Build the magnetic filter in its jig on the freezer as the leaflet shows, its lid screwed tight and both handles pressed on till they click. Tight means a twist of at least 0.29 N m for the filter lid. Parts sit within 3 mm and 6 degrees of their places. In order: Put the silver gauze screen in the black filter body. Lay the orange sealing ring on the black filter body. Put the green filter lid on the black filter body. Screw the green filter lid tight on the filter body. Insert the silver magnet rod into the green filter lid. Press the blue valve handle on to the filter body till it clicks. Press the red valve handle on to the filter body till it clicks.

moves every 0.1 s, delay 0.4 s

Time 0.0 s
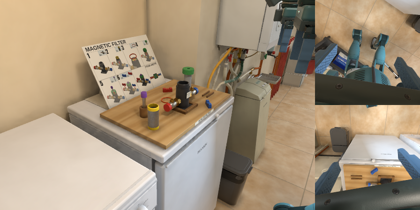C528 R609546446501600500459500409110e667526478 L584541379499600500538500592110e580522312

hold
B504500503
B515500510
B529501520
B542502529
B551502535
B557503539
B559503541
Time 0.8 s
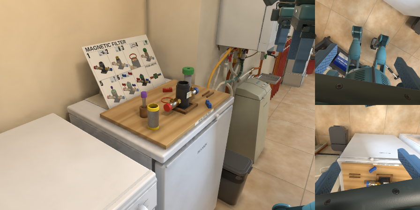C528 R601546446500600500462500407110e658526480 L578541379499600500535500594110e575522312

B557503540
B552503536
B544502530
B532501522
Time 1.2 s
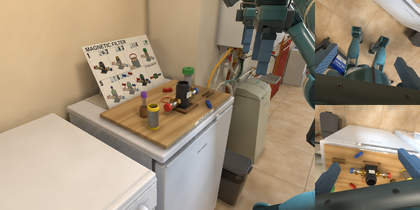C528 R568546446501600500473500404110e621526486 L553542376499600500524500597110e559522309

B518500513
hold
hold
hold
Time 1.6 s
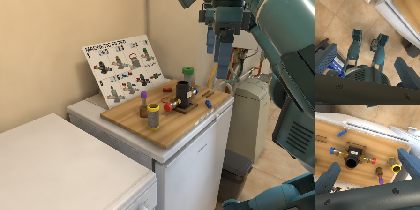C528 R541546442501600500482500402110e590526487 L533542371500600500515500599110e545522305

hold
hold
hold
R497502499500503500500
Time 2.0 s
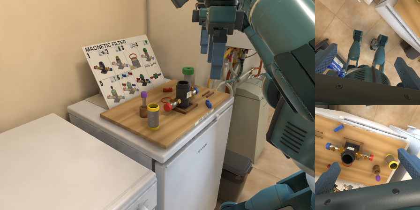C528 R540546442501600500483500401110e588526487 L532541371499600500514500599110e545522305

R492506497500507500500e500495496
R485512494500513500500e499492491
R478516491500519500460e493493489
R471521489500525500460e486496487
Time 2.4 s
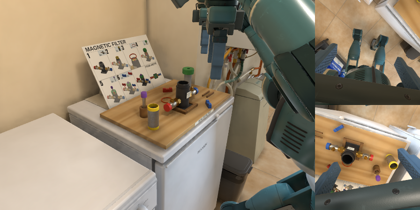C528 R540546442501600500481500402110e588526487 L532541371499600500514500599110e545522305

R467526488500529500460e481498486
R465530487500531500465e479500484
R464531486500532501500e478501482
R464531485500531501500e477502481
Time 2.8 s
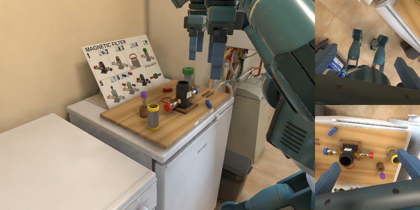C528 R530553438501600500455500411100e585524482 L532541371499600500514500599110e545522305

R465531486500531501500e476503480
R466532487500530500500e476506480
R468533489500528500500e477509481
R474531491500523501500e481509485
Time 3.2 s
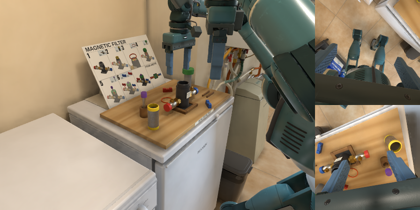C528 R515567432501600499419500442065e575524474 L532541371499600500514500599110e545522305

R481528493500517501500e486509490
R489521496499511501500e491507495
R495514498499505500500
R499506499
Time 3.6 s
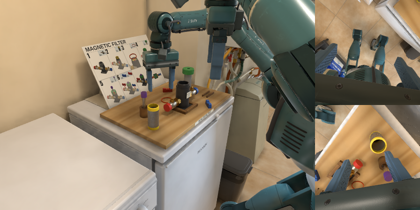C528 R501581427501600500402501480065e564527466 L532542371499600500514500599110e545522305

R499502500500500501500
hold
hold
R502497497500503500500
